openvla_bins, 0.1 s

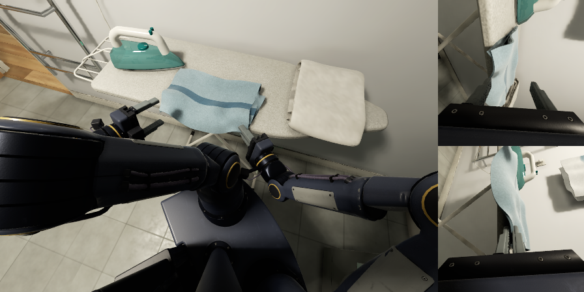R 78 -54 601, -46 -74 49, 6 -57 -82, 5. L -194 -103 555, 63 -56 54, 8 -64 -76, 74. Camera 1404, 0 -44 -90

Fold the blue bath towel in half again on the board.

128 128 128 128 128 128 0 121 129 139 131 129 127 172
